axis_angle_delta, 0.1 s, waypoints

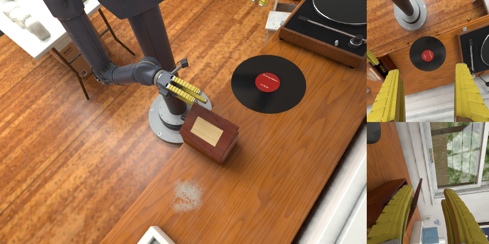R 525 -7 188, 90 43 0, 11 -24 96, 69. L 422 317 363, 0 0 -100, -17 99 0, 110. Camera 864 -138 790, -44 7 -89, 45 88 -15

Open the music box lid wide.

right position: 0.7 -1.4 1.7; rotation: 0.64 0.24 -0.73 0.6; gripper: 6.8
left position: 0.0 0.0 0.0
